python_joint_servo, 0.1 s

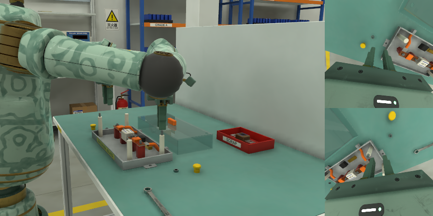R joints 86 47 -78 116 122 -117 -54, 445 -194 131, 0 0 -100, -32 -95 0, 23. L joints 93 55 -88 125 119 -108 -64, 409 218 128, 1 0 -100, 19 -98 0, 23. Torso joints 285. Base. Camera 25 -1007 392, 45 87 -22, 89 -46 0
right.servo_j([1.505, 0.814, -1.370, 2.018, 2.134, -2.047, -0.947])
right.gripper.move(0.023)
left.servo_j([1.628, 0.957, -1.541, 2.180, 2.082, -1.884, -1.121])
left.gripper.move(0.023)
torso.move(0.285)
base.move(0.000, 0.000, 0.000)

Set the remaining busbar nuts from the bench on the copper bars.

right.servo_j([1.433, 0.876, -1.276, 1.995, 2.140, -2.103, -1.422])
left.servo_j([1.610, 1.011, -1.566, 2.173, 2.038, -1.843, -0.966])
